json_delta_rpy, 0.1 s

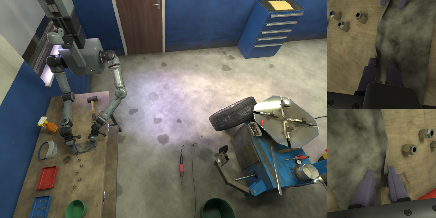R 705 -146 174, 52 10 -85, 83 16 53, 26. L 679 -10 176, 53 -43 -73, -84 -17 -52, 23. Base. Camera 1262 593 1571, -55 6 -84, 11 99 0

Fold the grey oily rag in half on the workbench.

{"right": {"position": {"x": 0.7, "y": 0.0, "z": 0.5}}, "left": {"grip": 0.28}}
